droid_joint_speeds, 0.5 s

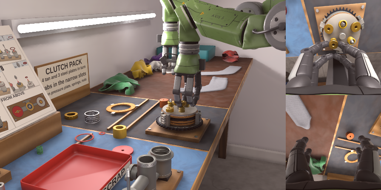R joints 21 -26 89 42 131 133 14, 455 -338 141, 1 0 -100, -12 99 0, 126, tips 18 -74 147, 18 74 147, -18 74 147, -18 -74 147. L joints -40 -45 96 47 42 -122 159, 344 -25 104, 0 0 -100, -24 -97 0, 19, tips 18 17 147, 18 -18 147, -18 -6 143, -18 7 143. Torso joints 777. Base. Camera 247 833 391, 25 -92 -29, -96 -26 -1

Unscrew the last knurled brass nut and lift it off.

[0.00, 0.00, 0.00, 0.00, 0.00, 0.00, 0.00, 0.00, 0.000, 0.000, 0.000, 0.000, 0.000, 0.000, 0.000, 0.000, 0.000, 0.000, 0.000, 0.000, 0.00, 0.01, -0.01, 0.00, 0.00, -0.01, 0.04, 0.76, 0.000, 0.016, 0.000, 0.000, -0.015, 0.002, 0.000, -0.027, 0.006, 0.000, 0.024, 0.005, 0.000, 0.000, 0.000, 0.000]
